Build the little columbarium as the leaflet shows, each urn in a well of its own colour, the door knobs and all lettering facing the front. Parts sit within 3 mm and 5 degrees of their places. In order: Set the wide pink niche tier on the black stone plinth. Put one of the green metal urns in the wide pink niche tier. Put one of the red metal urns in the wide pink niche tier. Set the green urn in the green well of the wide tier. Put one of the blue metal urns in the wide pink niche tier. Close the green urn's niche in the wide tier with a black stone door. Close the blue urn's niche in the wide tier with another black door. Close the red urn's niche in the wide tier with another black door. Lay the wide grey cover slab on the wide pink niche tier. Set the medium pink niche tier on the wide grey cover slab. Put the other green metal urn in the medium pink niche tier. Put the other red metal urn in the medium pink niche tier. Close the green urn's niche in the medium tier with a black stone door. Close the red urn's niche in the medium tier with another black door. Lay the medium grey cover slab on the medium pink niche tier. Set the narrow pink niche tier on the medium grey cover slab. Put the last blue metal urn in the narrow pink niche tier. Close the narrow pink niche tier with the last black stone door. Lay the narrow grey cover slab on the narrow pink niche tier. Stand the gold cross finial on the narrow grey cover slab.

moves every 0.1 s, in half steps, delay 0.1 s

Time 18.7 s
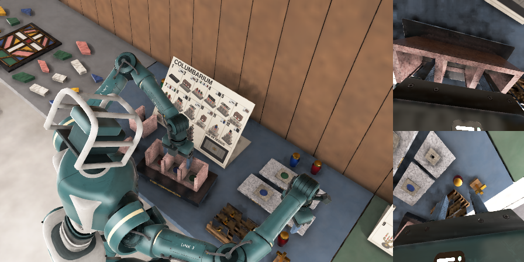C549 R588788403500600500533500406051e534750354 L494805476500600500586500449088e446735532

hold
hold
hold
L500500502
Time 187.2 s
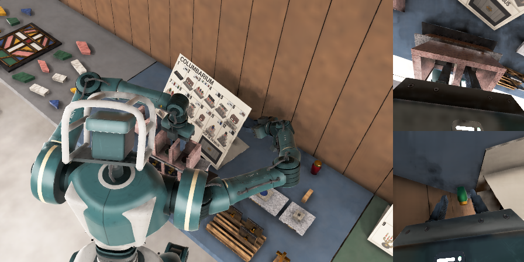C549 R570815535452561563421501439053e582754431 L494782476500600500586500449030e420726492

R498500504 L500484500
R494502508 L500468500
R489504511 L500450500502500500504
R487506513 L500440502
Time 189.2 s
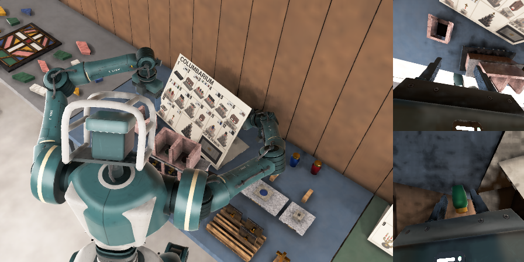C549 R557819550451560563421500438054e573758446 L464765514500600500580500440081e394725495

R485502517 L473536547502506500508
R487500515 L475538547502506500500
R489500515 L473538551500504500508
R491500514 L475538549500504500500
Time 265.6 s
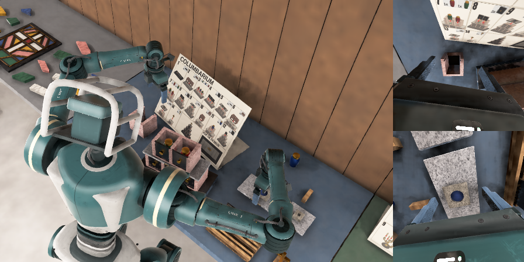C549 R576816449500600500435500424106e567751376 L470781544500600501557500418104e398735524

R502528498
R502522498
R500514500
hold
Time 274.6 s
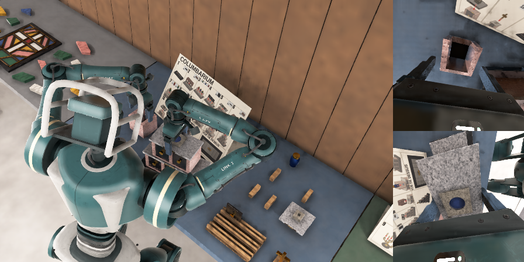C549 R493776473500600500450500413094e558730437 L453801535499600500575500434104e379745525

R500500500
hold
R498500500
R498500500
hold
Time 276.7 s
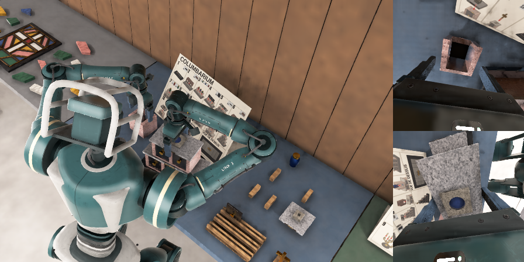C549 R493777473499600500450500413107e559731437 L453801534500600500575500434104e379745525

hold
R500492500 L500504500
R500482500 L500508500500500500503
R502462500 L502516498
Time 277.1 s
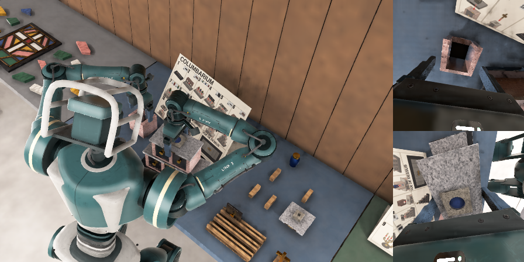C549 R493776473499600500450500413104e559730437 L453802534500600500575500434104e379745525

R504440500500500500496 L504522498500500500496
R520438499500496500500 L502528498
R544450496500490500495 L500532500
R564470494500488500500 L500532500500500498500
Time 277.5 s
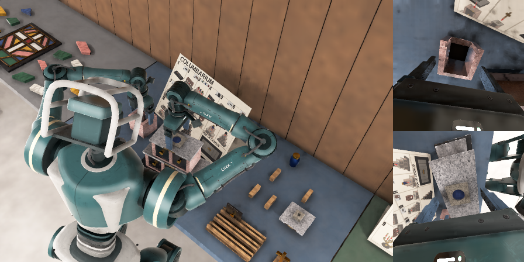C549 R495765473499600500451500413100e558726436 L454806534499600500575500434102e379747525

R575492492500486500495e529512444 L500528502
R579504492500484500500 L498522502
R579504492500484498495e523516439 L498514500500500500460
R579504492500484498500 L500508500500500500460
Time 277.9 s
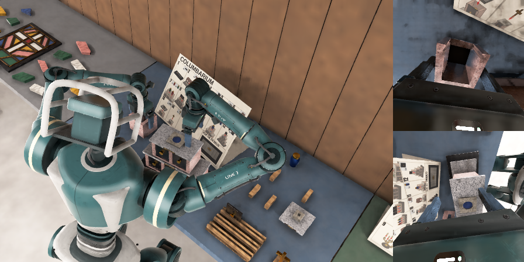C549 R510762472499600501461500408090e564729424 L454812534500600500575500434102e379750525

R579504492500484498495 L500502500500500500460
R579504492500484500500e515518451 L502498500500500500460
R579504490498484500495 L500498500500500500490
R579504492500484498500 L500498500500500500490
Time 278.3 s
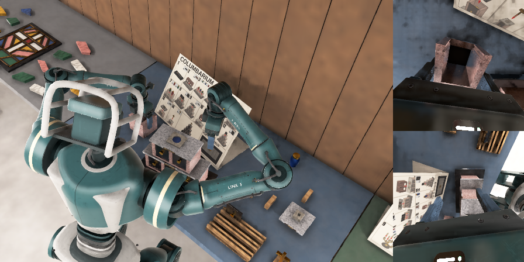C549 R528763470499600500472500404080e568734412 L453814534500600500575500434088e379751525

R581506492500484498495 L500498500500500500490
R580508494500484500500
R580512498500482500497
R576522508500482498500
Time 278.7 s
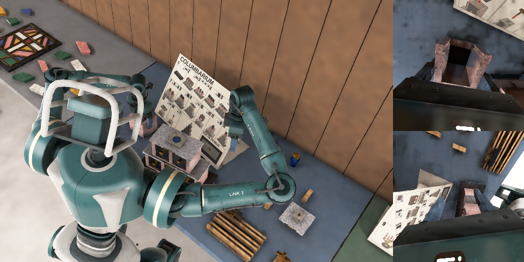C549 R545764468499600500484500401070e570738403 L453814534500600500575500434088e379751525

R571530518500480498497
R569536524500480498500
R569538526500480498497
R569538528500480500500
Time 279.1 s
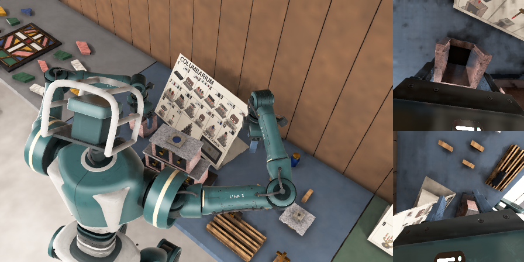C549 R562770472499600500499500400064e570741402 L453814534500600500575500434088e379751525

R567538528500480500497
R565536528502480498500e499502516
R567534528502478498497
R567532528502478498500
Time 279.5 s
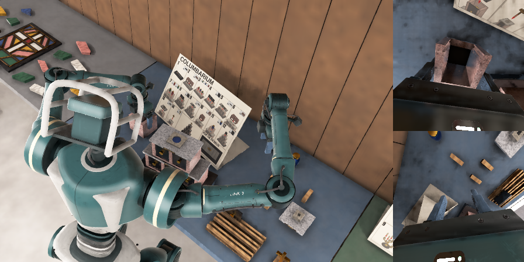C549 R576778477499600500514500401058e570743405 L453814534500600500575500434088e379751525

R565536526500480500497
R565536526500480500500
R567536526500480498500
R569534528502480498500
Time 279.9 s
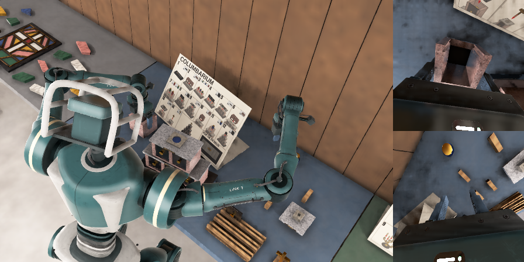C549 R591786483499600499529500404052e570745413 L453814534500600500575500434088e379751525

R569534528502480498495
R567536528502480498500
R563540525500480498500
R549548519500484498500
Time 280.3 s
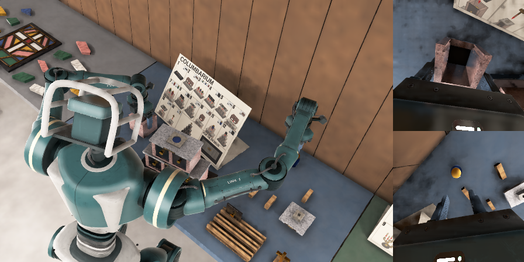C549 R606794488499600500543500410047e567746425 L453814534500600500575500434088e379751525

R531558514500490498500
R516552509
R504538506
R498520502502500500500
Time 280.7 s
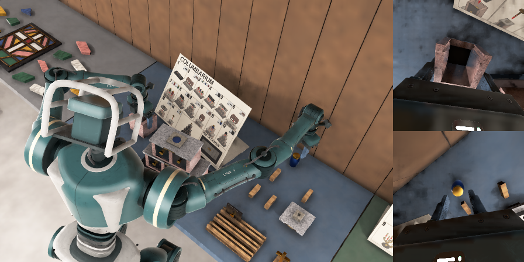C549 R614805491500600499551500414047e562751437 L454814534500600500575500434088e379751525

R498506502
hold
hold
L500490500
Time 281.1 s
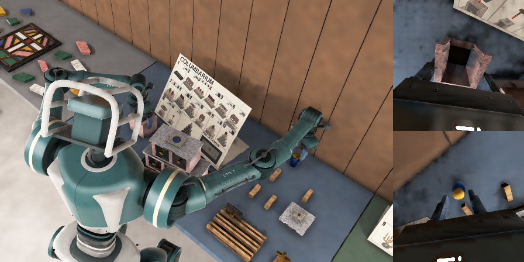C549 R614808491500600500551500414047e562752437 L454814534500600500575500434088e379751525

L500476500
L502454500500498500500
L504438496500494500500
L507430490502484500500
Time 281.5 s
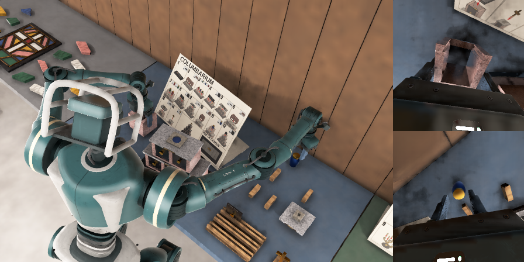C549 R614808491500600500551500414047e562752437 L454809534500600500575500434088e379749525

L509430486502474500500
L509440482500468500500
L511450483500466500500
L511456483500466500500
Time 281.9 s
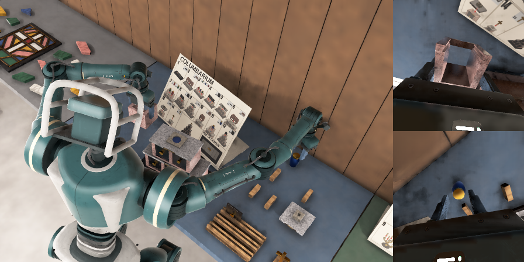C549 R614808491500600500551500414047e562752437 L455796532500600500585500448088e380743525

L511460485500466500500
L511460485500466500500e510474497
L509458486500466500500
L511456485500466500500
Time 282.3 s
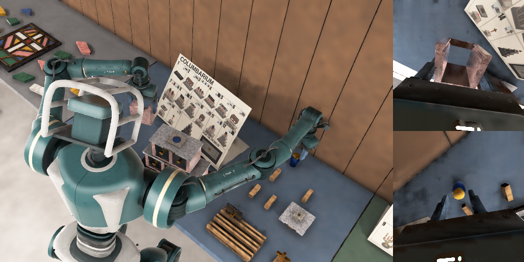C549 R614808491500600500551500414047e562752437 L458787528500600500596500473088e383738525

L511456485500466500500
L511460485500466500500
L511460485500466500500
L513458483500466500500
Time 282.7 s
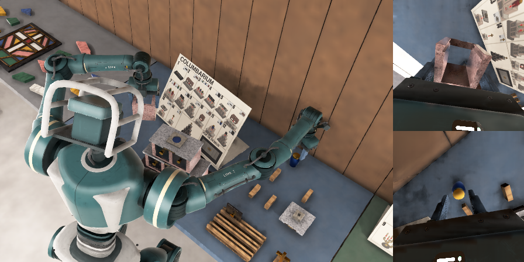C549 R614808491500600500551500414047e562752437 L460779525499600500600501499088e385733524

L515456483500466498500
L513458483500466498500
L509458482500466500500
L507460482500466500500e511468491
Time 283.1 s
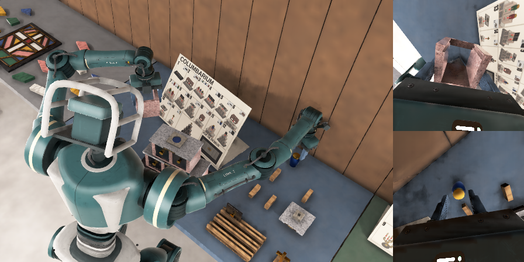C549 R614808491500600500551500414047e562752437 L463770521500600500597500525088e388728523

L509460482500466500500
L509464482500468500500
L511466483500466500500
L513470481500466500500
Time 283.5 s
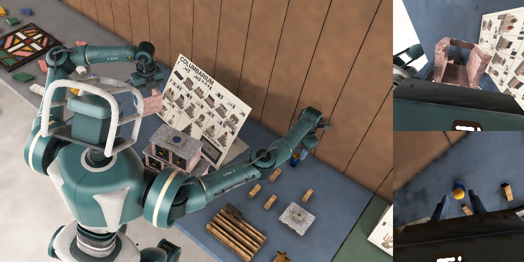C549 R614808491500600500551500414047e562752437 L464763518500600500587500549088e391722521

L513474479500466500500
L513476479500466500500
L515480479500466500500
L517484477500466500500
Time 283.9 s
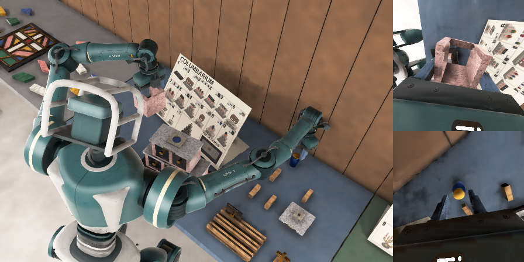C549 R614808491500600500551500414047e562752437 L467757513500600500571500570088e394718519

L517488477502468500500
L517490475500468500500e515480487
L517490475500466500500
L517490475500466500500
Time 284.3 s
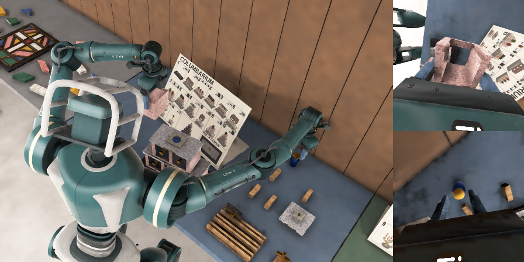C549 R614808491500600500551500414047e562752437 L471755508500600500551501586088e398714516

L518492473500466500500
L517492475500466500500
L517492475500466500500
L517492475500466498500
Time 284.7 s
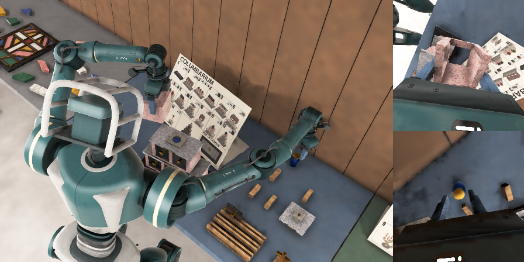C549 R614808491500600500551500414047e562752437 L475754503499600499526501597088e402711514

L516492473500466498500
L516494473500466500500
L517494475502466500500
L517492475500466500500
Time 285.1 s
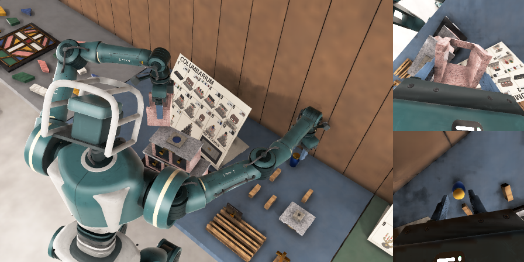C549 R614808491500600500551500414047e562752437 L478754497500600499500501600088e405707511

L517492475500466500500e517480479
L517494475500466500500
L515494475500466500500
L515492475500466500500
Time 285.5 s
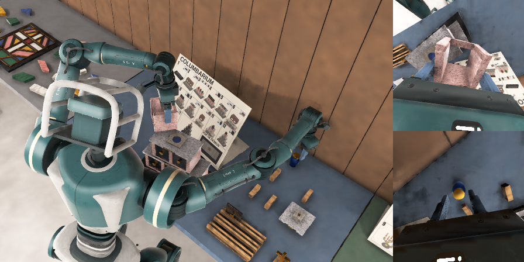C549 R614808491500600500551500414047e562752437 L483753491500600500474500596088e409704507

L518490473500466500500
L517490475500466500500
L515492475500466500500
L515492477500466500500
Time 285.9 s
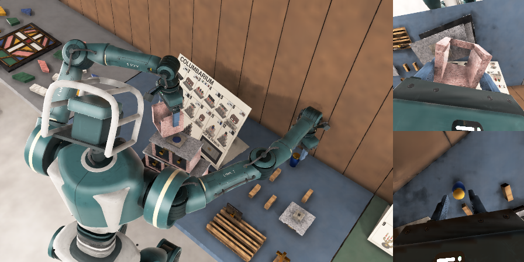C549 R614808491500600500551500414047e562752437 L486752486500600500449500586088e413701503

L517490477500468500500
L519492477500468500500
L517492475500466500500
L517494475502466500500
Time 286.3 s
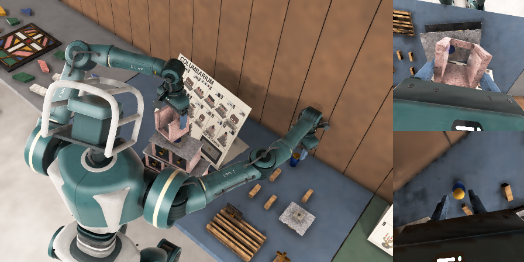C549 R614808491500600500551500414047e562752437 L490751480500600499429500570088e417698498

L515494479502470500500
L511496483500478500500
L507496488500488498500
L502500494500494498500
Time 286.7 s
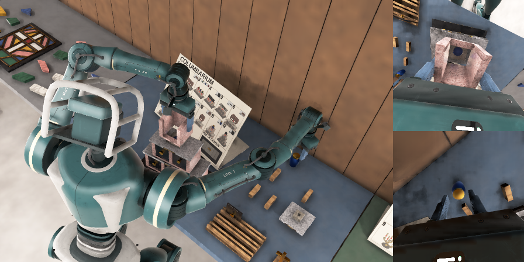C549 R614808491500600500551500414047e562752437 L493751476500600500415500553088e421696493

L500504498500498500500
L498510502e500498500
L498514502
L500512500
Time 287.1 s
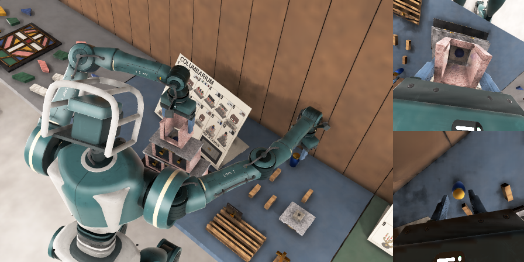C549 R614808491500600500551500414047e562752437 L494753475500600500414500551088e421696493

L500506500
L500502498
hold
hold
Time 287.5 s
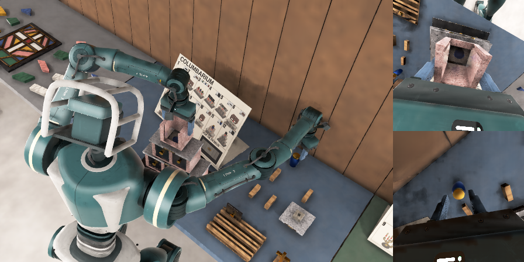C549 R614808491500600500551500414047e562752437 L494755475500600500414500551088e421696494

hold
L498496500
L496498498
L496500498500500502500
hold
